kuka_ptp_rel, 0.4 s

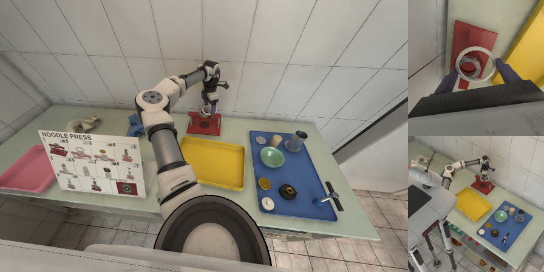R joints -37 99 99 68 -102 -85 33, 874 44 968, 0 -1 -100, -88 -47 1, 86. Torso joints 687. Base. Camera 246 8 1473, 64 7 -77, 11 -99 0

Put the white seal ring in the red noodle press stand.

PTP_REL {A1 0.48, A2 -1.73, A3 0.86, A4 -4.39, A5 0.76, A6 0.70, A7 3.86}
GRIP(79.4)
